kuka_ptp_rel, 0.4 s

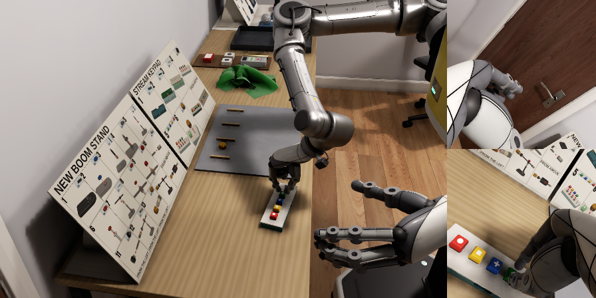R joints 88 20 -97 105 -129 89 -52, 493 36 53, 0 0 -100, 95 -30 0, 0, tips 17 39 134, 17 62 135, 7 48 74, -11 44 65. L joints -12 42 58 136 -117 70 -87, 439 467 388, 84 -51 -20, -50 -86 10, 104, tips 9 10 133, 25 -112 135, 6 -113 135, -11 -113 131. Torso joints 692. Base. Camera 558 898 794, 9 -81 -58, -100 -8 -3

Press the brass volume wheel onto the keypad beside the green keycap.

R: PTP_REL {A1 -0.87, A2 10.05, A3 2.06, A4 6.93, A5 -4.09, A6 -3.47, A7 6.92}
R: GRIP(12.8)
R: SET_thumb({thumb_x -1.5, thumb_y -9.4, thumb_z 0.3})
R: SET_index({index_x -0.9, index_y 8.8, index_z 0.2})
R: SET_middle({middle_x 0.1, middle_y -1.0, middle_z 4.1})
R: SET_ring({ring_x 0.0, ring_y -1.0, ring_z 4.6})
L: PTP_REL {A1 0.04, A2 0.04, A3 -0.03, A4 0.04, A5 -0.05, A6 0.05, A7 0.07}
